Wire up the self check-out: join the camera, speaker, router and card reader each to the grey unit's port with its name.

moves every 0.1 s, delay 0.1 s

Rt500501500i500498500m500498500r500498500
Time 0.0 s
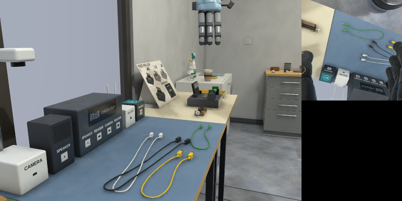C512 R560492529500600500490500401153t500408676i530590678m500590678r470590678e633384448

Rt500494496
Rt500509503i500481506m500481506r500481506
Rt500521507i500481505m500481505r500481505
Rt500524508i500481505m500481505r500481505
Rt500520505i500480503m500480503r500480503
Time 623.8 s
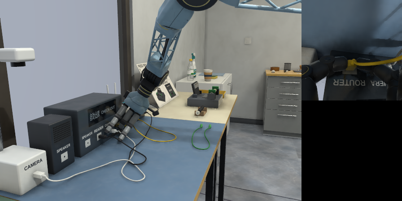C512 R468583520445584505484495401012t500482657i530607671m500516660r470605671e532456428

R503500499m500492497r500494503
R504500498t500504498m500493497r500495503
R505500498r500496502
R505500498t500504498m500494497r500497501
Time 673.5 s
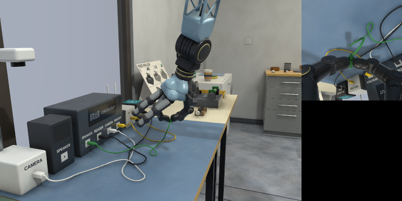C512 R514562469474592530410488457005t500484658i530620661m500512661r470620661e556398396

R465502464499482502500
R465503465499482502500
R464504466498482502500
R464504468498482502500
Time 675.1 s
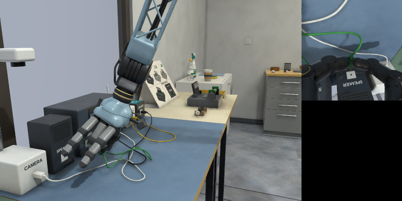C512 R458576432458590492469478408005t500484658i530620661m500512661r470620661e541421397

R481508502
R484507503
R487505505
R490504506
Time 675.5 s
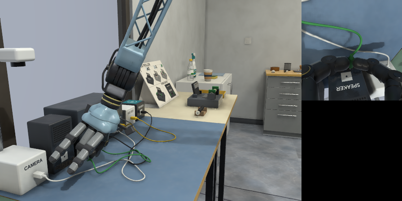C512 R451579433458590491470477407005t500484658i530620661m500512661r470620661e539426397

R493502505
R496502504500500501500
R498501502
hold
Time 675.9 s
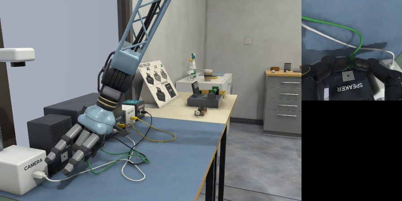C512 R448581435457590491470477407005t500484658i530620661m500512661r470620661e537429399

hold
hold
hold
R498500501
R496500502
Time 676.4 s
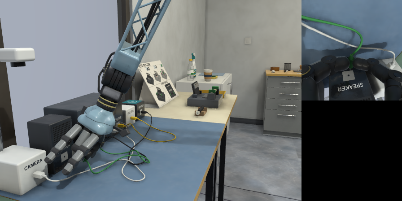C512 R447581435457590491470477407005t500484658i530620661m500512661r470620661e537429399

R492500504
R490500505
R489500505
R490500504
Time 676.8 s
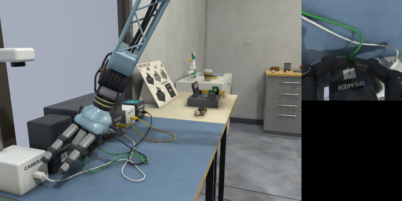C512 R443581437457590491470477407005t500484658i530620661m500512661r470620661e536432399

R492500504
R493499503
R496499502
hold
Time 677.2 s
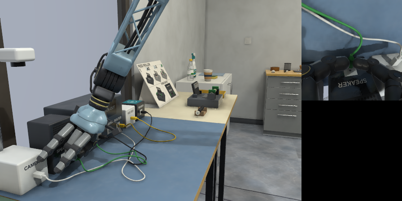C512 R441581438457590491470477407005t500484658i530620661m500512661r470620661e536434399

hold
R498500500
R497500501
R496500502
R497499502
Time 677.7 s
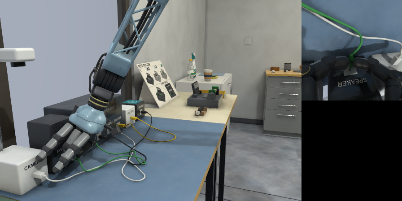C512 R440581438457590491470477407005t500484658i530620661m500512661r470620661e535435399

R496500502
R496500501
R495500502
R495499502
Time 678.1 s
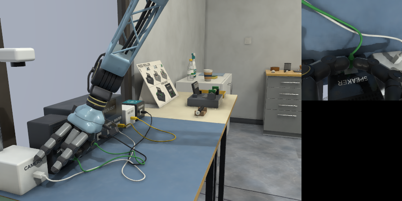C512 R439581439457590491470477407005t500484658i530620661m500512660r470620661e535436399

hold
hold
Ri500505495r500507494
hold
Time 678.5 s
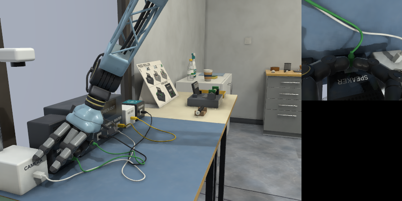C512 R438580439457590491471477407005t500484658i530620661m500512660r470620661e535436400

R499500500i500504497r500507494
Ri500501500
Ri500500501r500502498
Ri500501499r500499500
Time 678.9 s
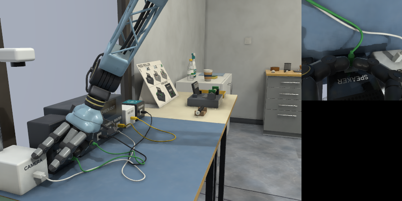C512 R438580439457590491471477407005t500484658i530625657m500512660r470627654e535436399

hold
R502500500
R504500499
R504501499498500500500
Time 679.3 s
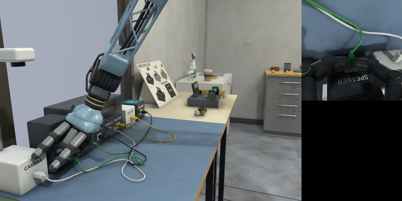C512 R438580439457590491471477407005t500484658i530623659m500512660r470626655e535436399

R503501499495500501500
R501501501492500503500
R501501502490500504500
R501500502492500503500
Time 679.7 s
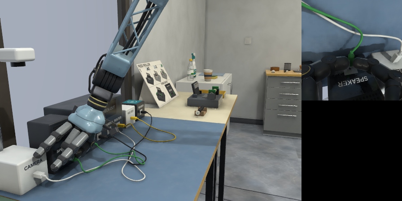C512 R439581439455588485471469409005t500484658i530623659m500512660r470626655e535435407

hold
hold
R500499499499499500500
hold
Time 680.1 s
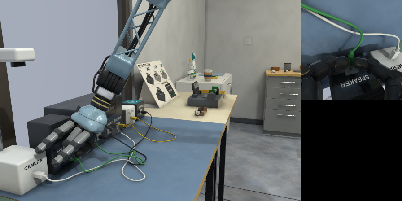C512 R439581439453586480472464411005t500484658i530623659m500512660r470626655e535435409

hold
R499500500
R498500501
R497500501
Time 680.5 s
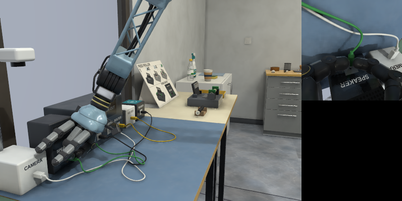C512 R439581439453586479472463411005t500484658i530623659m500512660r470626655e535435410

R497500501
hold
hold
hold
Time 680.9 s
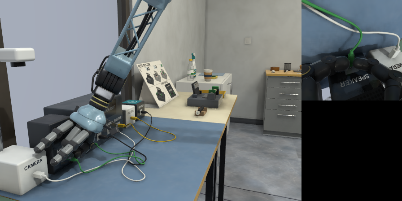C512 R438581439453586479472463411005t500484658i530623659m500512660r470626655e535436410

R498499500
R497499501
R497499501
R497500501
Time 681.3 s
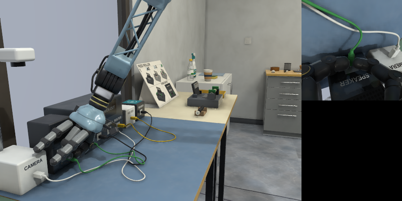C512 R437581439453586479472463411005t500484658i530623659m500512660r470626655e535437410

R497500501
hold
hold
hold
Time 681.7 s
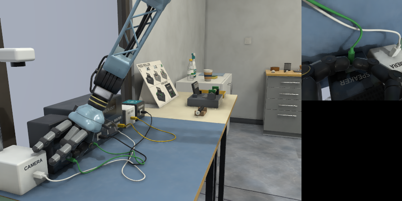C512 R437581439453586479472463411005t500484658i530623659m500512660r470626655e535437410

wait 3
R500499501
hold
hold
R499499500
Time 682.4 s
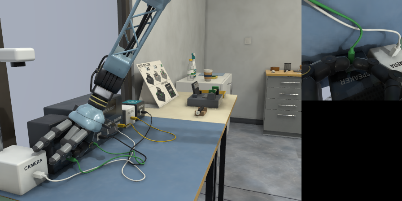C512 R437580440453586479472463411005t500484658i530623659m500512660r470626655e535437410

hold
R499498500
R500499500
Ri500503497r500497503
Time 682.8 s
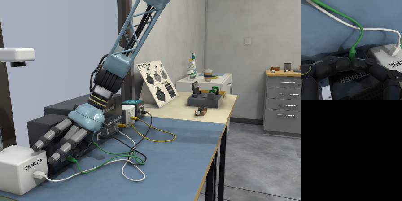C512 R437580440453586479472463411000t500487656i530623659m500507658r470626655e535436410

hold
hold
Ri500503497r500500501
Rr500501500
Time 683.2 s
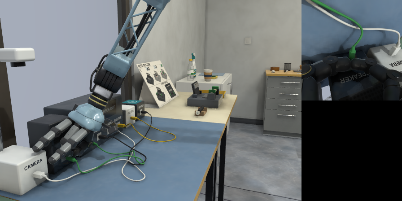C512 R437580440453586479472463411000t500487656i530622659m500507658r470623658e535436410

R501499500r500502498
Ri500503497r500502498
Rr500503497
R500499501r500503497
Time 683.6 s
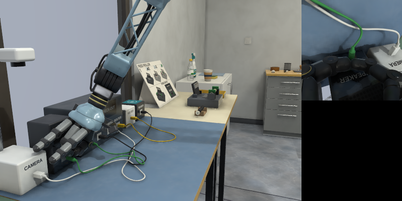C512 R437580440453586479472463411000t500487656i530622660m500507658r470623658e535436410

Ri500503497r500503497
Rr500503497
Ri500503497r500503497
Rt500496502i500505496m500508503r500502498
Rt500492502m500511503
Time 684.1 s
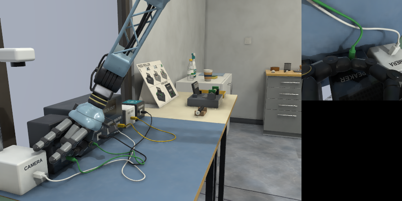C512 R437579440453586479472463411000t500487656i530621660m500508658r470624658e535436410

Rt500489503i500504496m500513502
Rt500492501i500501499
Rm500505500
hold
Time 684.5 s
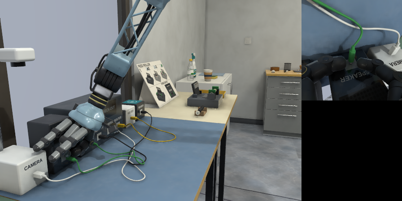C512 R437579440453586479472463411021t500477658i530625657m500521660r470623658e535436410

hold
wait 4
R501501499501500501500
R501502499501500502500
R501502499501501503500
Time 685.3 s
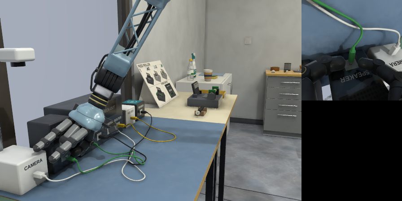C512 R437580440452586480473464411022t500477658i530625657m500521660r470623658e535436410

R501503499501501504500
R501504498501500505500
R501504498501500506500
R502504498501500506500
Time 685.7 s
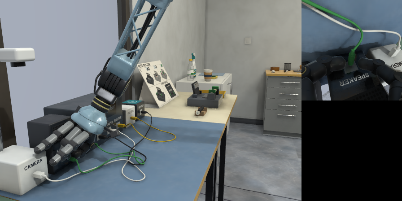C512 R437581439447583481474463411022t500477658i530625657m500521660r470623658e536435412

R502504498501500506500
R502504497502500506500e501500504
R501504498502500505500
R501503498501500505500
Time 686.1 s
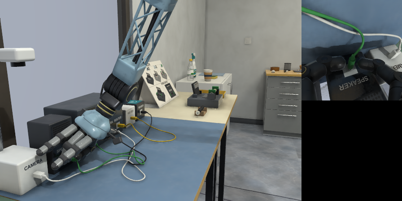C512 R438583438441579483477463410022t500477658i530625657m500521660r470623658e536435413

R501502499501500504500
R501502499501500503500
hold
hold
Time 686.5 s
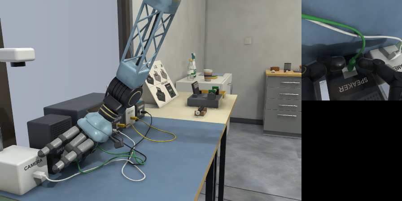C512 R438584438437576484479463410022t500477658i530625657m500521660r470623658e535436412

hold
Rt500503500m500498500r500502498
Rt500506500m500495500
Rm500495500
Rm500495500r500502498
R500500500t500503500m500495500
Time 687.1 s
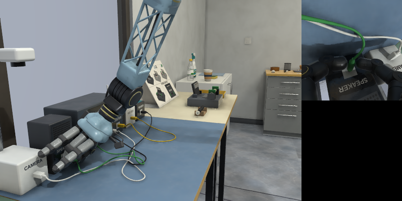C512 R438584438437576484479463409013t500481658i530625657m500517660r470622659e535436412

Rt500503500
Rt500501498i500499501m500496497
Rt500506495i500495504m500488492r500499500
Rt500511492i500493506m500481487r500496504
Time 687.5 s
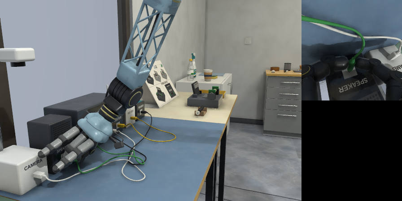C512 R438584438437576484479463409009t500483658i530624657m500515660r470622660e535436412

Ri500493506r500493506
R500500500t500512494i500492506m500481490r500493505
Ri500492506r500493505
Ri500492506r500493505
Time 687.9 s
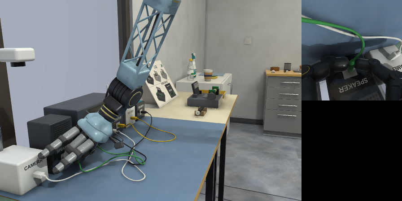C512 R438584438437576484479463410006t500484656i530617664m500513658r470614666e535436412

Rt500511494i500492505m500482490r500493504
Rt500510495i500492505m500483491
Rt500509495i500494504m500484491r500497502
Rt500509496i500493504m500485492r500495503
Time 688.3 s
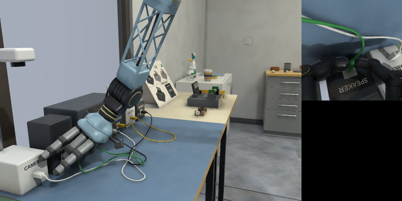C512 R438584438437576484479463410006t500484657i530606671m500513659r470605671e535436412

Rt500508496i500495503
Ri500510493r500509494
Ri500513491r500513491
Ri500513491r500513491
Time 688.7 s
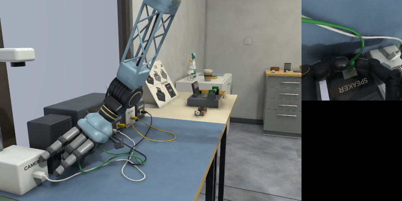C512 R438584438437576484479463410006t500484657i530606671m500513659r470607671e535436412

Ri500513490r500511491
Ri500512491r500512490
Ri500509492r500510491
Ri500506495r500506495
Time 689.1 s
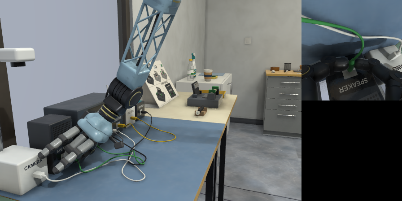C512 R438584438437576484479463410006t500484657i530623659m500513659r470622659e535436412

hold
hold
hold
hold
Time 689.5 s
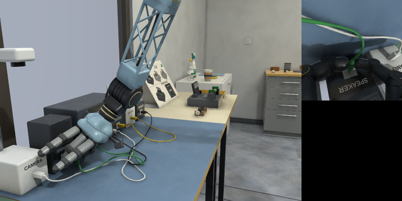C512 R438584438437576484479463410006t500484657i530626656m500513659r470626656e535436412

R500499500499499499500
R500499500499499497500
R500499500498499496500
R500498500498499496500
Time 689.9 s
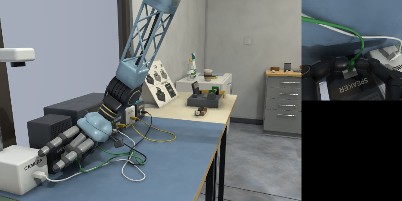C512 R438584438439577482479463410006t500484657i530626655m500513659r470626656e536436413

R500498501498499496500
R500498502499499497500
R499500501499499498500
hold
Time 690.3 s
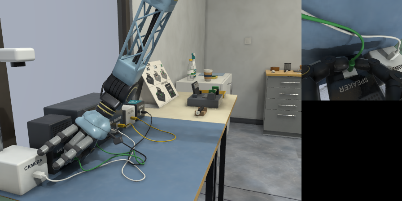C512 R438583438443580480478462410006t500484657i530626655m500513659r470626656e536435415

hold
R499499501
hold
R498500501
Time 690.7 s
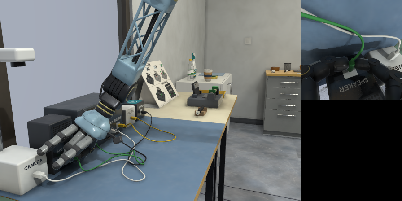C512 R438583438444580479478461410006t500484657i530626655m500513659r470626656e536435416

R497500501
R496500501
R496499502
R497500502
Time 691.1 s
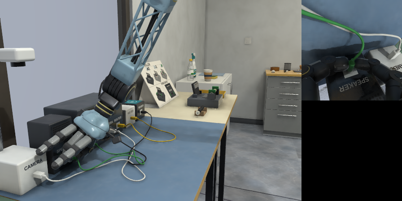C512 R437583438444580479478461410006t500484657i530626655m500513659r470626656e536436416

R496500502
hold
R496500502
hold
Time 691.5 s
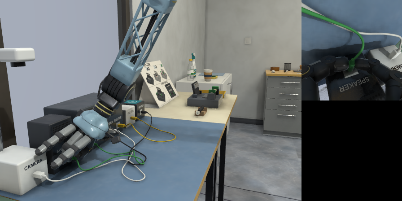C512 R436583438444580479478461410006t500484657i530626655m500513659r470626656e536436416

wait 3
R496499502
R495499502
R495500502
R495500502
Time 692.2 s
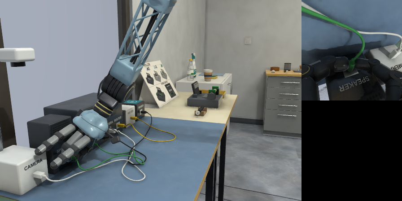C512 R436583439443580479478461410006t500484657i530626655m500513659r470626656e535437416

R495500502
hold
R496500502
R496500502
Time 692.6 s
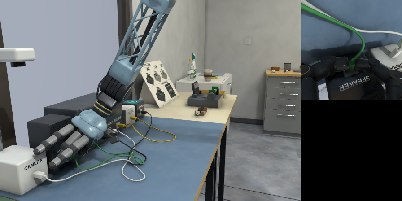C512 R435583439443580479478461410006t500484656i530626655m500513659r470626656e535437416

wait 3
R496499502
hold
hold
R495500502
hold
R494499503
R494499503
hold
